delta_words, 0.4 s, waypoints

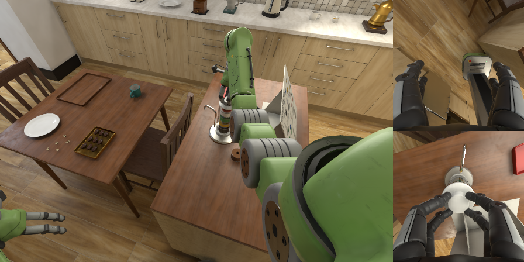R 140 560 651, 0 100 0, 51 0 86, 25, tips 19 -20 146, 18 21 146, -18 19 146, -18 -20 146. L -452 595 116, 0 100 0, 88 0 47, 126, tips 18 74 147, 18 -74 147, -18 -74 147, -18 74 147. Base. Head -28 50. Camera 796, 0 77 64, 100 0 0

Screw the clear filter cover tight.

R left 1 away 1 ccw 2 open 21t500486500i500512500m500515500r500486500 L left 1 tipaway 0 B500500500 E501500
